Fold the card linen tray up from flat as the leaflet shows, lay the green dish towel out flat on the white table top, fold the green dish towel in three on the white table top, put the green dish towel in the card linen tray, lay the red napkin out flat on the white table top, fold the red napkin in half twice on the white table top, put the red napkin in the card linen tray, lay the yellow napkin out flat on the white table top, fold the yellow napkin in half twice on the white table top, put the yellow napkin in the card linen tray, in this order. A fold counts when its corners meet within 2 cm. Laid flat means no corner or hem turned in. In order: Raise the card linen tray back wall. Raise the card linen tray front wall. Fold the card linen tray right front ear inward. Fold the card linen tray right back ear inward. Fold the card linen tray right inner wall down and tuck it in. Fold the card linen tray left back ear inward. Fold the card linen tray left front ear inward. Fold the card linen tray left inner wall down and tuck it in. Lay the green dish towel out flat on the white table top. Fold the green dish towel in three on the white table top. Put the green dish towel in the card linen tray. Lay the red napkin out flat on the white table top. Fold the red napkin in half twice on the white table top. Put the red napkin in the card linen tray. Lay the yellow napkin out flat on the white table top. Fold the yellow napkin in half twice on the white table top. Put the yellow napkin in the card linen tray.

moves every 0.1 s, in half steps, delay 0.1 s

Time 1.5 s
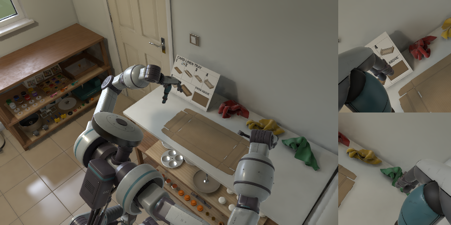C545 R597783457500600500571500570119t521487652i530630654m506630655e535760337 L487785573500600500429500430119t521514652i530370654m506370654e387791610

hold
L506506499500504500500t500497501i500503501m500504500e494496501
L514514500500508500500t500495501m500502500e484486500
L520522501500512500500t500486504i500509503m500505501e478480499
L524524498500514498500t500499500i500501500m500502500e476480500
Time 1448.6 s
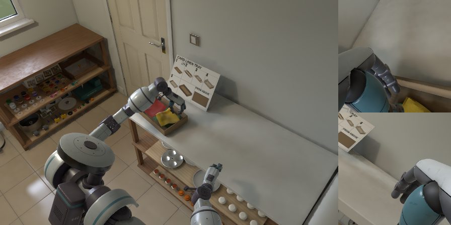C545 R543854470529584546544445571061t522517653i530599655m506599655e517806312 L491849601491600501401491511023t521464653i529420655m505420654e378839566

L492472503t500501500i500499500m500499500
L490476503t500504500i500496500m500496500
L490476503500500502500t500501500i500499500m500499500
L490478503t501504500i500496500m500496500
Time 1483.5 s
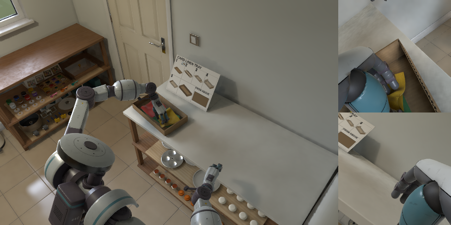C545 R543854470529584547544445571061t522517653i530599655m506599655e517806312 L462867600500600500433500575043t521474653i530410654m506411655e349786578

L498504502m500497500
L497504505498500500500t500502500
L497506505t500504500i500496500m500495500
L497506505498500498500
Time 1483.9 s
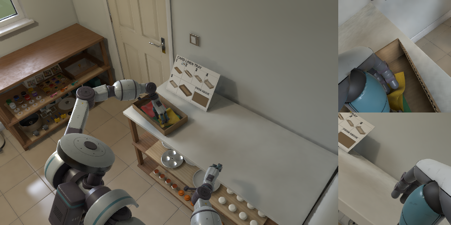C545 R543854470529584547544445571061t522517653i530599655m506599655e517806312 L462867600500600500433500574046t521475653i530409654m506409654e350786578

Lt500507500i500494500m500493500
L497506505i500496501m500495501
L497506507t500510500i500494500m500493500
L495506507498500498500m500496501
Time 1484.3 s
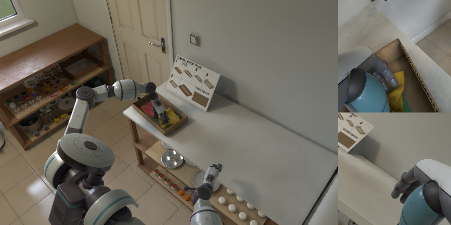C545 R543854470529584547544445571061t522517653i530599655m506599655e517806312 L461867601501600499433501575054t521478653i530403655m506403654e349787578

L495506505t501511500i500494500m500494500
L495506505
L497506505t501510500i500495500m500494500
L497506505t500508500
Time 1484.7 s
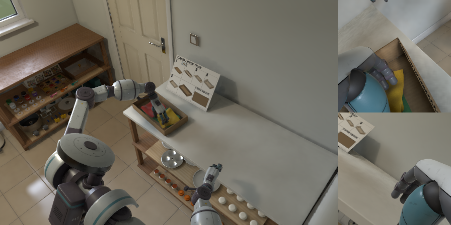C545 R543854470529584547544445571061t522517653i530599655m506599655e517806312 L460867602502600498433502574068t522486653i530398655m506398654e349787578

L497506505t500506501
Lt500501500
Lt500492500i500504500m500501500
Lt500488500i500507500m500504500
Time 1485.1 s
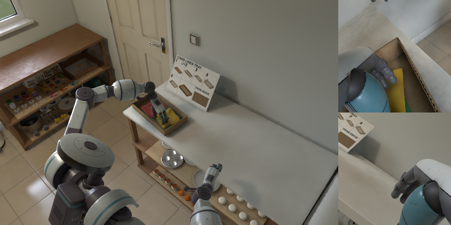C545 R543854470529584547544445571061t522517653i530599655m506599655e517806312 L460867602501600499433502574074t522489653i530395654m506395654e348787578

Lt500486500i500508500
Li500506500m500504500
Lm500504500
Lt500495500i500502500m500504500
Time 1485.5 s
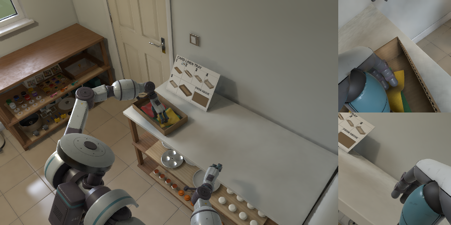C545 R543854470529584547544445571061t522517653i530599655m506599655e517806312 L460867602501600499433502574058t522479653i530403654m506399654e348787578

Lt500497500
Lt500498500
Lm500502500
hold
L500500500t500499500e502494500
L500488500e498488498
L502472502e498486498
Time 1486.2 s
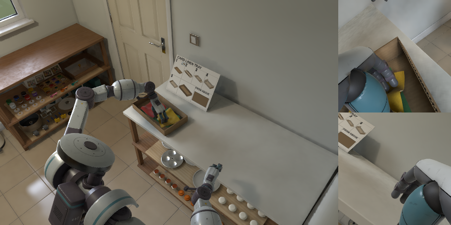C545 R543854470529584547544445571061t522517653i530599655m506599655e517806312 L460867602501600499433502574055t522478653i530404654m506403654e348787578

L502456500e498482498
L502444498t500503500e493476497
L501444496t500506500i500496500m500497500e493476497
L500452498t500508500i500494500m500495500e496482499
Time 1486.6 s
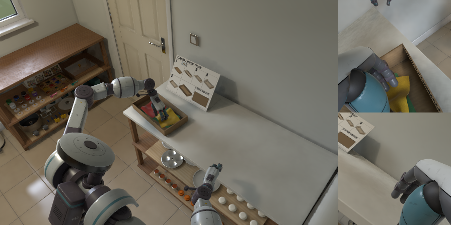C545 R543854470529584547544445571061t522517653i530599655m506599655e517805312 L460858602502600498433503574054t522478653i530404654m506403654e348783578

L502456500i500495500e498482498
L502468500
L502482500
hold
